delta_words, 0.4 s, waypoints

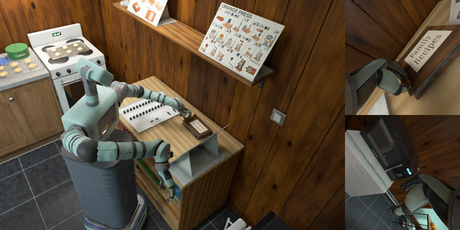R -2 992 628, -24 95 -18, 59 -1 -81, 55, tips 13 6 105, 18 73 105, 4 74 106. L 152 1330 1504, 0 100 0, -89 0 -46, 16, tips 12 -26 104, 20 -53 105, 4 -55 105. Base. Camera 1391, 2 65 76, 100 -3 0

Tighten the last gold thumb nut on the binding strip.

R left 1 tipaway 0 open 1t500500500i500500500m500500500 L up 1 cw 5 close 15t501483494i498510497m501509496 B500500500
